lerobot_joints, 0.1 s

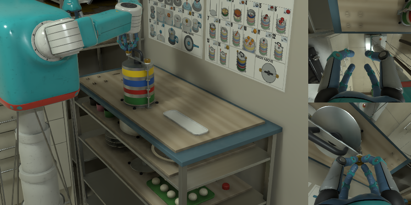R joints 94 2 -64 49 -97 95 166, 490 80 236, 1 0 -100, 21 98 1, 15, tips 0 -14 123, 14 0 123, 0 15 123, -14 0 123. L joints 98 88 -85 124 -72 84 4, 364 327 300, 1 0 -100, 65 -76 0, 38, tips 0 26 123, 26 0 123, 0 -26 123, -25 0 123. Torso joints 510. Base. Camera -493 -1446 750, 54 74 -39, 80 -60 -2
{"right_j1.pos": 94.0, "right_j2.pos": 2.1, "right_j3.pos": -64.1, "right_j4.pos": 48.5, "right_j5.pos": -96.8, "right_j6.pos": 95.0, "right_j7.pos": 165.8, "right_grip.pos": 12, "right_thumb_x.pos": 0.0, "right_thumb_y.pos": -14.0, "right_thumb_z.pos": 123.1, "right_index_x.pos": 14.3, "right_index_y.pos": 0.0, "right_index_z.pos": 123.0, "right_middle_x.pos": 0.0, "right_middle_y.pos": 14.6, "right_middle_z.pos": 123.0, "right_ring_x.pos": -14.4, "right_ring_y.pos": 0.0, "right_ring_z.pos": 122.9, "left_j1.pos": 98.0, "left_j2.pos": 88.2, "left_j3.pos": -85.2, "left_j4.pos": 123.7, "left_j5.pos": -71.6, "left_j6.pos": 84.5, "left_j7.pos": 4.1, "left_grip.pos": 30, "left_thumb_x.pos": 0.0, "left_thumb_y.pos": 25.8, "left_thumb_z.pos": 122.8, "left_index_x.pos": 25.6, "left_index_y.pos": 0.0, "left_index_z.pos": 123.1, "left_middle_x.pos": 0.0, "left_middle_y.pos": -25.7, "left_middle_z.pos": 123.4, "left_ring_x.pos": -25.4, "left_ring_y.pos": 0.0, "left_ring_z.pos": 122.9, "t1.pos": 509.8, "forward.pos": 0.0, "left.pos": 0.0, "turn_left.pos": 0.0}

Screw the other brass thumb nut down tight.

{"right_j1.pos": 93.5, "right_j2.pos": 2.0, "right_j3.pos": -64.5, "right_j4.pos": 48.5, "right_j5.pos": -97.1, "right_j6.pos": 94.8, "right_j7.pos": 166.3, "right_grip.pos": 13, "right_thumb_x.pos": 0.0, "right_thumb_y.pos": -14.8, "right_thumb_z.pos": 123.8, "right_index_x.pos": 13.0, "right_index_y.pos": 0.0, "right_index_z.pos": 123.1, "right_middle_x.pos": 0.0, "right_middle_y.pos": 14.3, "right_middle_z.pos": 123.5, "right_ring_x.pos": -13.7, "right_ring_y.pos": 0.0, "right_ring_z.pos": 123.0, "left_j1.pos": 98.0, "left_j2.pos": 88.0, "left_j3.pos": -85.2, "left_j4.pos": 123.5, "left_j5.pos": -71.5, "left_j6.pos": 84.5, "left_j7.pos": 4.0, "left_grip.pos": 30, "left_thumb_x.pos": 0.0, "left_thumb_y.pos": 25.0, "left_thumb_z.pos": 122.8, "left_index_x.pos": 24.8, "left_index_y.pos": 0.0, "left_index_z.pos": 123.0, "left_middle_x.pos": 0.0, "left_middle_y.pos": -25.6, "left_middle_z.pos": 123.5, "left_ring_x.pos": -24.9, "left_ring_y.pos": 0.0, "left_ring_z.pos": 122.9, "t1.pos": 509.5, "forward.pos": 0.0, "left.pos": 0.0, "turn_left.pos": 0.0}
